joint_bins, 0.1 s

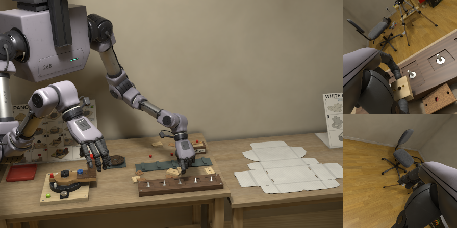R joints 19 17 123 -164 104 -171, 488 -203 1243, 0 0 -100, 100 0 0, 96, tips 15 -12 123, 26 105 124, 5 106 125, -16 106 122, -40 102 103. L joints -13 25 90 50 -48 -46, 369 366 896, 0 1 -100, -84 55 0, 22, tips 15 -21 108, 23 -71 110, 5 -45 63, -12 -42 56, -28 -39 51. Torso joints 783. Base. Camera 1451 -933 1879, -61 69 -38, 76 65 -2

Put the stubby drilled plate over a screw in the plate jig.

128 128 128 128 128 128 255 128 128 128 128 128 128 128 128 128 128 128 128 128 128 128 133 127 125 136 114 105 18 128 128 128 128 128 128 128 128 128 128 128 128 128 128 128 128 128 128 128
